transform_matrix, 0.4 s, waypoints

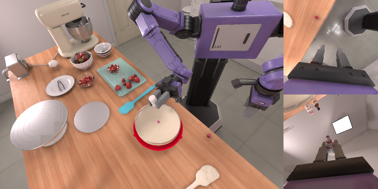R 564 -362 1137, 86 -50 10, 45 84 29, 25. L 517 -4 1066, 0 0 -100, -94 34 0, 40. Camera 883 -318 1593, -61 -17 -78, -15 98 -10
right matrix: 0.229 0.452 0.862 0.564 0.209 0.842 -0.497 -0.362 -0.951 0.294 0.098 1.137; gripper: 0.025
left matrix: -0.340 -0.941 -0.003 0.517 -0.941 0.340 0.003 -0.004 -0.001 0.004 -1.000 1.066; gripper: 0.040

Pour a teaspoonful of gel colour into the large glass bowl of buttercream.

right matrix: 0.212 0.461 0.862 0.564 0.134 0.860 -0.492 -0.360 -0.968 0.219 0.121 1.138; gripper: 0.018
left matrix: -0.327 -0.945 0.003 0.517 -0.945 0.327 -0.001 -0.004 0.000 -0.003 -1.000 1.066
